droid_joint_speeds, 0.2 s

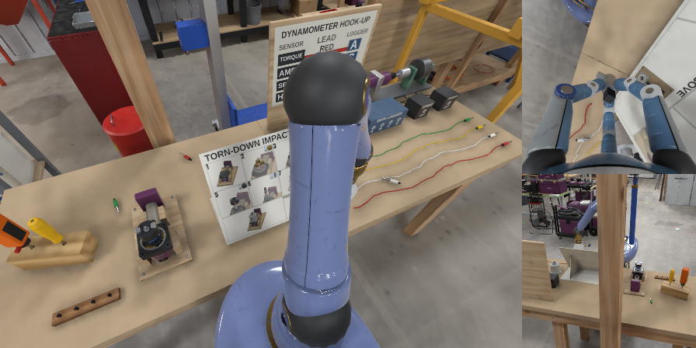R joints 8 23 -42 130 27 36 -68, 302 -246 75, 0 0 -100, 100 -5 0, 15, tips 0 -16 146, 14 9 146, -12 7 146. Torso joints 592. Base. Camera 12 119 732, 59 -25 -77, -39 -92 0

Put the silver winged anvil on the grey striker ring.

[-1.08, -0.49, -0.57, 0.22, -0.47, 0.19, 0.83, 1.00, 0.000, 0.000, 0.000, 0.000, 0.000, 0.000, 0.000, 0.000, 0.000, 0.003, 0.000, 0.000, 0.00]
